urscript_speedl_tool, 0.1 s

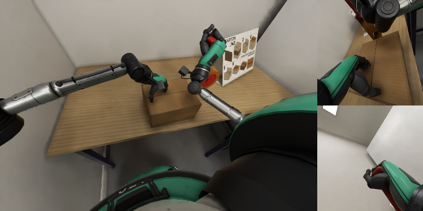R 195 150 476, -9 -33 94, 68 -71 -19, 0, tips 37 65 102, 20 35 74, 5 34 73, -10 33 69, -23 37 54. L 11 387 361, 0 100 0, -68 0 -73, 77, tips 18 0 124, 20 -92 125, 3 -91 124, -12 -94 122, -28 -96 107. Base. Camera 1325, 3 80 60, 100 -3 0

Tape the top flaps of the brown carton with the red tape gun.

speedl(in_tool([0.005, 0.015, -0.003, 0.00, 0.00, 0.00]), a=5) # right
rq_move(255) # right
set_thumb([0.000, 0.000, 0.000]) # right
set_index([0.000, 0.000, 0.000]) # right
set_middle([0.000, 0.000, 0.000]) # right
set_ring([0.000, 0.000, 0.000]) # right
set_little([0.000, 0.000, 0.000]) # right
speedl(in_tool([0.000, 0.000, 0.000, 0.00, 0.00, 0.00]), a=5) # left
rq_move(49) # left
set_thumb([0.000, 0.000, 0.000]) # left
set_index([0.000, 0.000, 0.000]) # left
set_middle([0.000, 0.000, 0.000]) # left
set_ring([0.000, 0.000, 0.000]) # left
set_little([0.000, 0.000, 0.000]) # left
set_base([0.000, 0.000, 0.00])
